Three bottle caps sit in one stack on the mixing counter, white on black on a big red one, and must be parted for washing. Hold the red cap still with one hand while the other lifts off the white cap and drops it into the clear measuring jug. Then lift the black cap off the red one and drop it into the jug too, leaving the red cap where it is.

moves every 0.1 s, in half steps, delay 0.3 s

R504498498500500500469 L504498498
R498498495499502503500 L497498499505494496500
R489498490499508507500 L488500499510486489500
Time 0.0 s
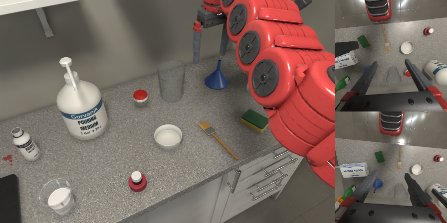C545 R563595405500600500411500455080e610533390 L529601406500600500411500455080e536539357

R477496482497516512500 L474502496520474476500
R462496473495522518500e498526501 L459504496529462466500e420528437
R448494466491530524500 L445502494537450455500
R438494457488538527500 L436498493541442449500
R431494452484544529500 L432494490543438444500
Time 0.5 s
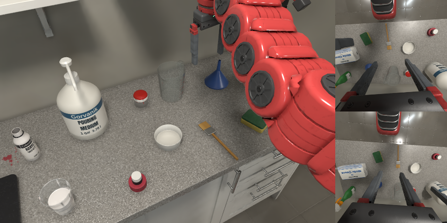C545 R560595403495600499408495461049e610535390 L527602406509599508416512447080e530543353

R425490450482548530500 L431494491543436444500e413562385
R423488449481548530500 L429494487542436442500e424566382
R421488445478548529500 L427490482540436441500e437570386
R420486443475548528500 L423488475539434439500
R421486445474548526500e478546470 L424486470536436438500
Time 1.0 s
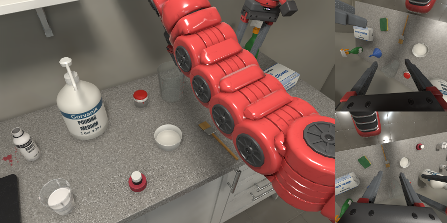C545 R547594396477597494404476488049e609541388 L514601406532586540452552429080e513555334

R419486446474550525500e470550467 L422488462533436435500e480622424
R419486444472550525500e465552461 L423488453530436434500e489618426
R419484444471550524500 L425488443528436433500
R420486441469548520500 L430490435524434435500
R420482441469548518500e452540451 L437488425520434437500
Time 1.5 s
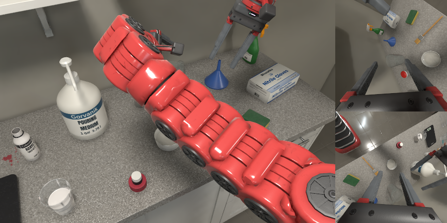C545 R531592386458590490411461524049e604549383 L498599400537558572509575435080e506574317

R418482442466546517500e441550445 L444488413516432436500
R421484445468544516500e442550442 L455490408511434441500
R429490453471540513500 L465492406506440445500
R437492456474538509500 L474494406502444449500
R437486456472538510500 L479492402499444448500
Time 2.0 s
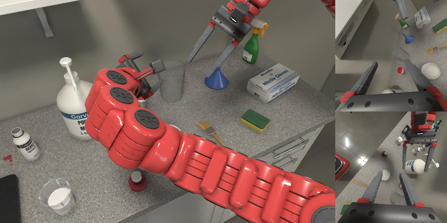C545 R514589375444582487428460558049e595556374 L485597386520536591563566460080e514593308

R431484452469540509500 L480492391496440445500e515564430
R424484446465544509500 L483490381495436443500e507560407
R417482440465544509500 L488488372494432441500e514542398
R415482441464546507500 L493488374494432441500e515520400
R420482441463544505500 L497488379495434443500e512504392
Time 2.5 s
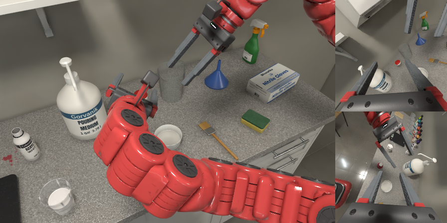C545 R501588367436576486448471581049e587559367 L479596366494534594592539492080e521604300

R427484449465542505500 L498490396496442451500e506492404
R434482455469538505500 L501494417496454460500e502486420
R448488462475530502500 L501496443497470473500e500486445
R459488472481524502500
R476492480487516501500
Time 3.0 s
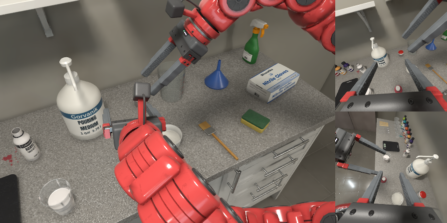C545 R485585356431571488474491596049e579555361 L476595344469544584595506532080e523606282

R489492490
hold
hold
hold
hold
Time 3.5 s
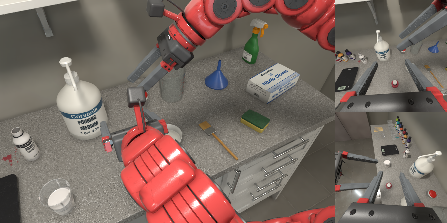C545 R479584353429570489485500599049e575552358 L476595340466547582592500538080e523604278

hold
hold
R505496498 L506494499
R507496497 L506492499
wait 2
L504496498
hold
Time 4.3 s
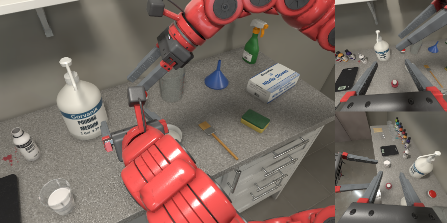C545 R479584353429570489485500599049e576552358 L476595340466547582592500538080e523604278

hold
R504498500 L504498498
R504504500e499504503 L504504498e498508496
R504514500e499514503 L504514498e498518496
R504524498e499526503 L504524498e499530498
R504536498e498538501 L504536498e500540500
R504546498e498548501 L504546498e500550500
R504558498e498556501 L504558498e502560499
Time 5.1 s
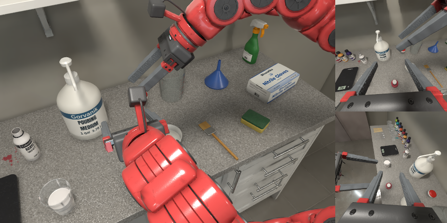C545 R479586353429570489485500599049e576554358 L477596340466547582593500538080e523606277

R504566498e500566500 L504566498e504568500
R504566498e498566501 L502566499e504568500
R504562498e498562501 L502562499e503564501
R504554498e498556501 L503554501e500558500
R504554498e499554503 L504554500e500558500
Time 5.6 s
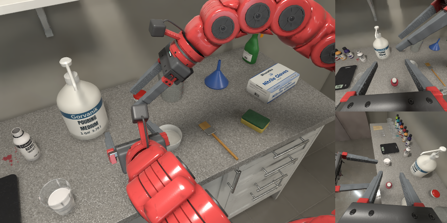C545 R479596352429570489485500599049e576565358 L477606340466547582592500538080e523617277

R504554498e499556503 L504554498e500558500
R504554498e499554503 L504554498e500558500
R504552500e499554503 L504552498e498556501
R504554500e499556503 L504554498e500558500
R504554498e499556503 L504554498e500558500
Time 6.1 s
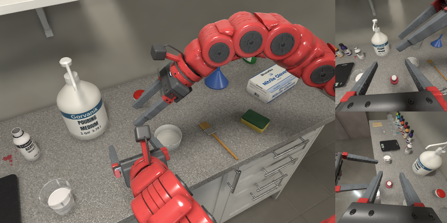C545 R479607352429570489485500599049e576576358 L477618340466547582592500538080e524628277

R504554498e498556501 L504554498e500558500
R504554498e498554501 L504554498e498558501
R504556498e498556501 L502556499e498560501
R504556498e499556503 L502556499e498560501
R504558498e498558501 L502558499e500560500
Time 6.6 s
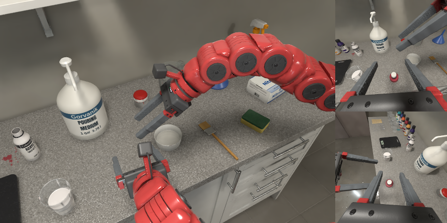C545 R479618352429570489485500599049e576587358 L477629340466547582592500538080e524639277

R504552498e498554501 L504552500e498556501
R504554498e498556501 L504554500e500558500
R504554498e498556501 L504554498e501558502
R504554498e498556501 L502554499e501558502
R504552498e499554503 L502550499e498556501
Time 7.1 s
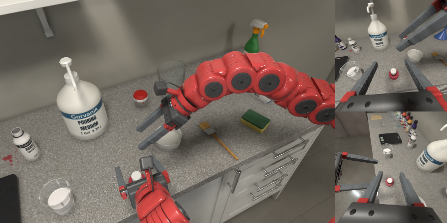C545 R479629352429570489485500599049e576598358 L477640340466547582592500538080e524650277

R504554498e499556503 L502554499e498558501
R504554500e499556503 L504554498e498558501
R503556501e499556503 L504556498e500560500
R503554501e498556501 L504554498e500558500
R502552499e498554501 L504552498e500556500
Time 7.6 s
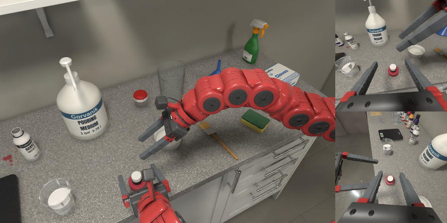C545 R479640352429570489485500599049e576609358 L477650340466547582592500538080e523661277

R504550498e498554501 L502550499e500556500
R504552498e498554501 L502552499e500556500
R504550498e498552501 L502550499e498554501
R504544498e499548503 L504544500e496550500
R504534498e497538503 L504534498e492542501
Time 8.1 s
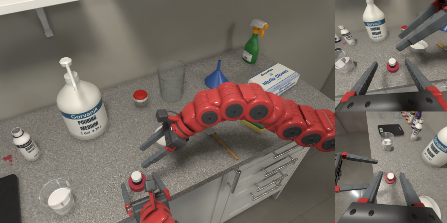C545 R479651352429570489485500599049e576620358 L477661340466547582592500538080e524671277

R504524498 L504522498e494530501
L502512499e496518500
R502504499
hold
hold
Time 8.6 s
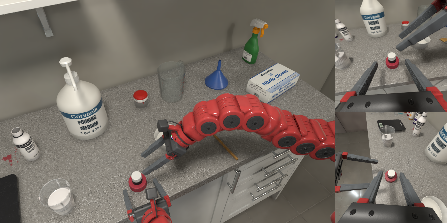C545 R479659352429570489485500599049e576627358 L477669340466547582592500538080e523679277

L503500501
L500514509500498500500e507512495
R504500500 L496530521e511520491
L492550536e516530486
R507500501 L487562549e517534495
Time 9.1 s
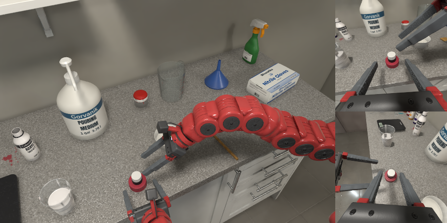C545 R479659352429570489485500599049e576627358 L476670341466547582592500538080e523679277

L484562553e514532507
R505498502 L483554551
R505500502 L485540541
L490528533e507520530
L494516520
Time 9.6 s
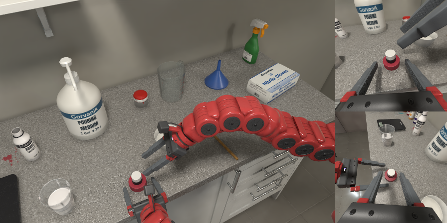C545 R480659353429570489485500599049e576628358 L474680349466547581592500538080e525684277

R504498500 L499508512
hold
hold
hold
R494512496 L502496499500500500460
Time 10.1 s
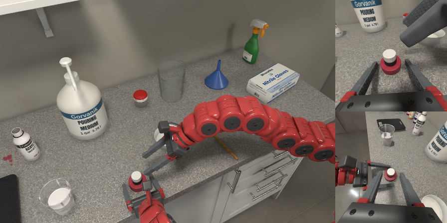C545 R480660353429570489485500599049e576628358 L472684354466547581592500539080e526687281

R483528496 L502496499500500500460
R473546492 L502496499500500500460
R466556493 L502498499500500500460
R468558492 L502498499500500500490
R471552493499500503500 L502498499500500500490
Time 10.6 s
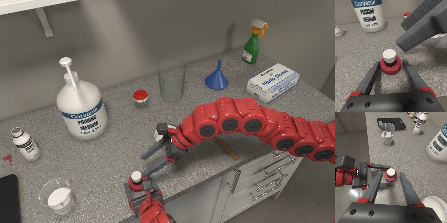C545 R478663353429570489485500599049e575628358 L472684354466547581592500539057e526687281

R476542495 L502498499500500500490
R482532495
R489520496
hold
hold
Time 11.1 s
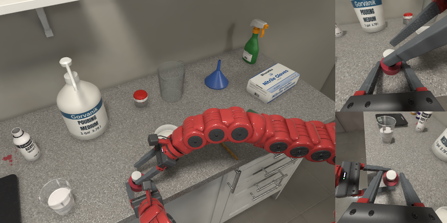C545 R472673352429569489485500599049e571630356 L472684354466547581592500539056e525687281

hold
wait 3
R502496499500500500460
R502496499500500500460
R502496499500500500460
R504496500500500500460
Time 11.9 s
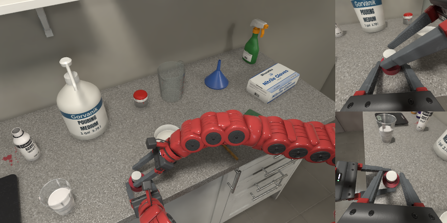C545 R471674352428569489485500599049e570630356 L472684354466547581592500539056e525687281

hold
hold
R502492499
R502482499
R502464499
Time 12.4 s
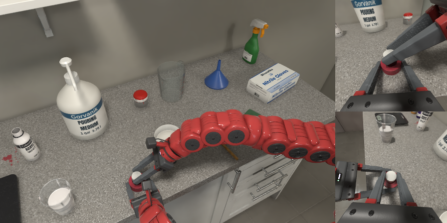C545 R471674352429569489485500599031e570630356 L472684354466547581592500539056e525687281

R504442498
R503428497e492468492 Le499500503
R503428497e489472490
R503444497
hold
hold
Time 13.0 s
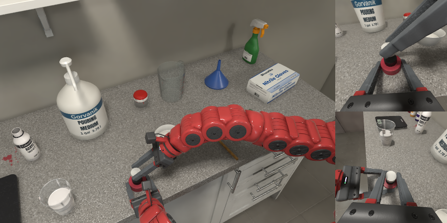C545 R471666352428569489485500599031e569625355 L472684354466547581592500539056e526687281

R503492501
hold
hold
hold
hold
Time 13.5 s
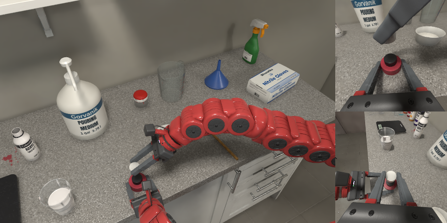C545 R471661352429569489485500599031e569623355 L472684354466547581592500539056e526686281

R509486516500502500500
R514472537503504501500
R523454568503508503500
R531444596505512502500
R534438618507518506500
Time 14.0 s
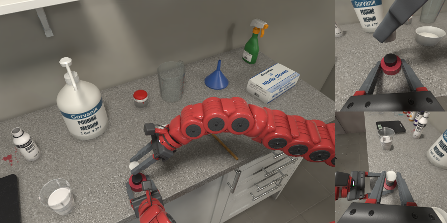C545 R471659353428569490486500599031e569623356 L472684354466547581592500539056e526686281

R538442632509522505500
R541452639510526507500
R542456641510530509500
R545466646511532510500
R544468649512534512500
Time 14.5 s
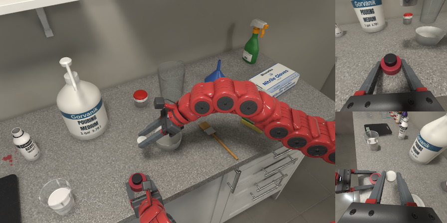C545 R478649374426567501497495600031e573622364 L472684354466547581592500539056e526686281

R544474649514534511500
R544476649515534513500
R546482650515534513500
R546484650513534514500
R547482652514534516500
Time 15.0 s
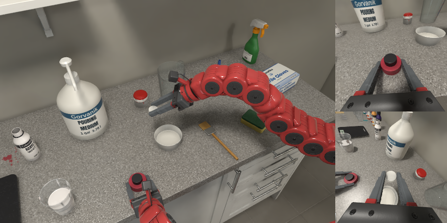C545 R486644402424561522518488598031e578627372 L472684354466547581592500539056e526686281

R548480649514534516500
R548482649514532516500
R548482649514530516500
R549486647513526514500
R548492645512524512500
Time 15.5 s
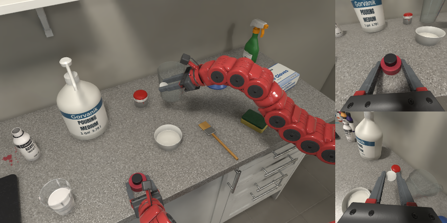C545 R495641431426552543540483590031e582631379 L472684354466547581592500539056e526686281

R545504633509520511500
R542512619508516509500
R533524590505510507500
R526524563
R517520538
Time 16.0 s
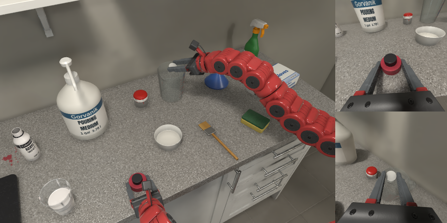C545 R503640458430543557554481582031e587630389 L472684354466547581592500539056e526686281

R510510518501502502500
hold
hold
hold
hold
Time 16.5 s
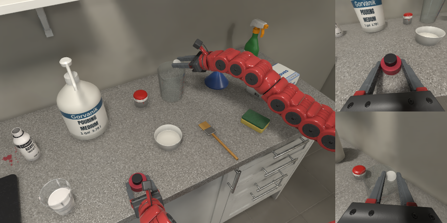C545 R506644466431541559557481580031e589631393 L472684354466547581592500539056e526686281

hold
R502496499
hold
hold
R502498499500500500519
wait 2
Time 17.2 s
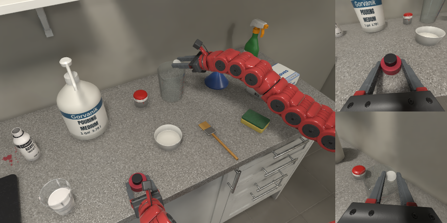C545 R506644466431541559557481580031e589631393 L472684354466547581592500539056e526686281

hold
R499492487
R494482467500498500500
R487474436497494497500
R479470402496490495500
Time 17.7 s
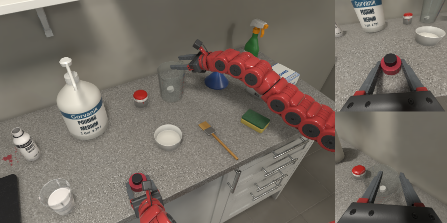C545 R506644466431541560557481580050e589630393 L472684354466547581592500539056e526686281

R473478374492484491500
R467488355491478489500
R463498346489474485500
R463506341489470485500
R463512337486468484500
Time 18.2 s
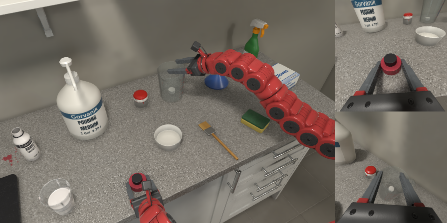C545 R502640448428545553551481584050e586633385 L472684354466547581592500539056e526686281

R463514337486466482500
R463516337486464482500
R466516338486464482500
R465516336485462485500
R467520335485462485500
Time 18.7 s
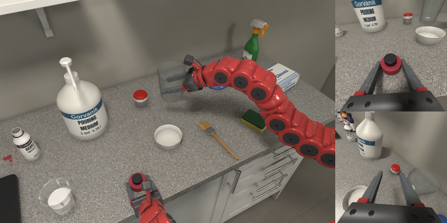C545 R494642419424556534531484594050e581632375 L472684354466547581592500539056e526686281

R467526335485462485500
R469534339485464487500
R470546343486466489500
R473558348489468490500
R471568355490470491500
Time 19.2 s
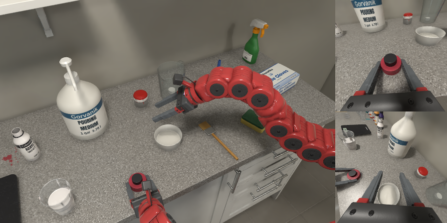C545 R486647388425565511507492599050e577629367 L472684354466547581592500539056e526686281

R470576362490474493500e482522458
R467586381491480495500
R464598402
R463594431
R467582455
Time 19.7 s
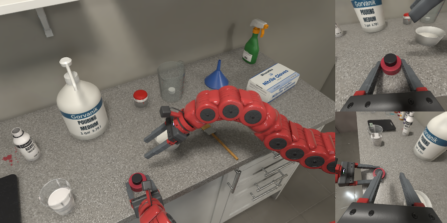C545 R479660361428569492488499599050e573633359 L472684354466547581592500539056e526686281

R472560477
R480546489
R485530496
hold
hold
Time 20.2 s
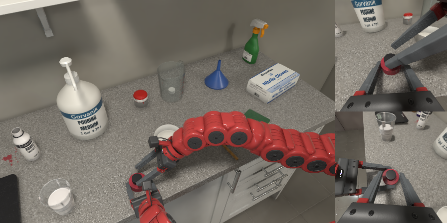C545 R472676352429570489485500599050e570636354 L472684354466547581592500539056e526686281

hold
hold
hold
hold
hold
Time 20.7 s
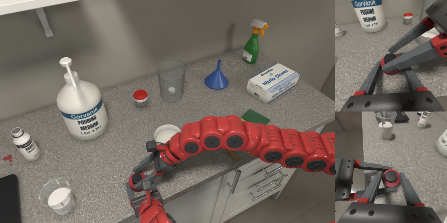C545 R471678352429570489485500599050e569637354 L472684354466547581592500539056e526686281

hold
R504496500
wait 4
R502498499500500500460
R502498499500500500460
R502498499500500500460
R504496498500500500461
hold
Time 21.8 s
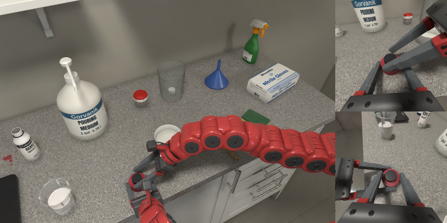C545 R471678352429570489485500599047e569637354 L472684354466547581592500539056e526686281

hold
R502492499
R502482499
R502464499
R504442498
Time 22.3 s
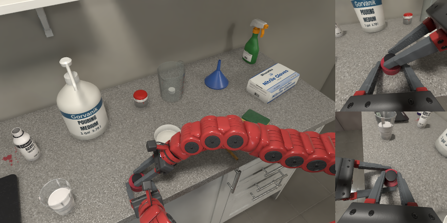C545 R471678352429570489485500599033e569637354 L472684354466547581592500539056e526686281

R504430498
R504428498
R502442499
R502460499
hold
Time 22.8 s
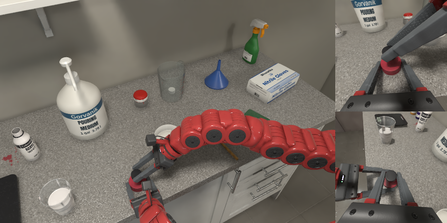C545 R471669352429570489485500599033e569630354 L472684354466547581592500539056e526686281

R504492498
hold
hold
hold
R507484516501500502500 L502498499500500500524
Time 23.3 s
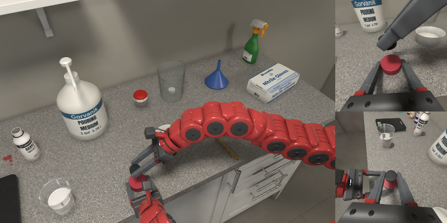C545 R471664352429570489485500599033e569626355 L472684354466547581592500539056e526686281

R512468536503502501500
R520448570503508503500
R527432595506516504500
R533428619508522508500
R536434631510526507500
R536440641511530510500
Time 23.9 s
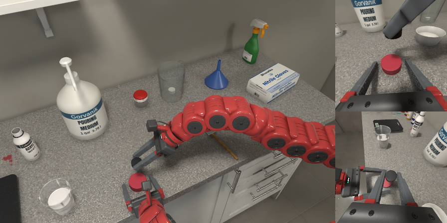C545 R473658360428569493489498599033e570625358 L472684354466547581592500539080e526686281

R537446648513532510500 L504494498
R538454651514536511500 L507488490
R539462653515536513500 L512480482
R540468655515538515500 L518466466
R541472657515538515500 L522454455
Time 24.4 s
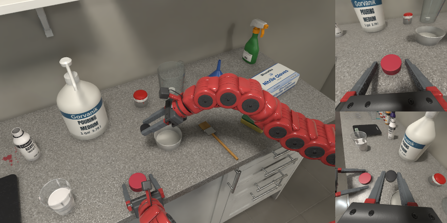C545 R480647386424564511507491599033e575625366 L472684353466547581592500539080e526686281

R542476654514538516500 L525444448e492472453
R544480655514538518500 L526440445e489462435
R544478655514536518500 L525440448e487456425
R544478655514534518500 L526442449e489452424
R543480654514530516500 L521450458e492458436
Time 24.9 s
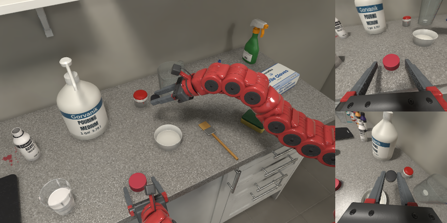C545 R488643416425556535532485593033e578629373 L475676346465547581592500539080e526682274

R543484654514528516500 L519458468e494464450
R543496643511524515500 L513472481
R538508627510518513500
R530520598506512508500e512498536 L505492496
R522524569e507494525
